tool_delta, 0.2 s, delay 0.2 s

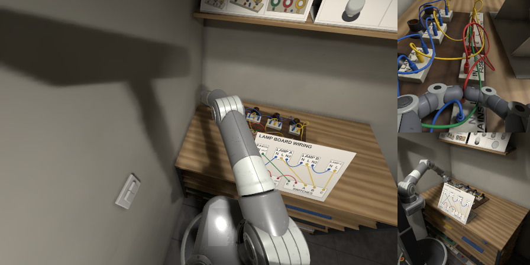R 267 802 627, 78 57 -24, -30 1 -95, 0, tips 0 -14 157, 30 114 166, 0 9 159, -30 116 164. Base. Head 16 55. Camera 875, 0 82 57, 100 0 0

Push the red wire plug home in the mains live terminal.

R492501507499500499500t500507497i500494503m500489494r500495503 B500500500 E500500
